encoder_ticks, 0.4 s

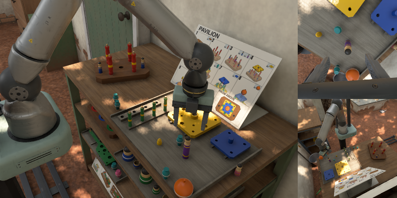R joints 17 31 -31 102 19 52 -99, 430 -330 1015, -1 0 -100, 68 -73 -1, 72. Torso joints 572. Base. Camera -2 -743 1533, 46 67 -59, 83 -56 0
2240,2403,1700,3208,2264,2645,925,72,572,0,0,2048

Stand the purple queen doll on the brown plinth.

2243,2419,1703,3219,2282,2618,947,72,572,0,0,2048
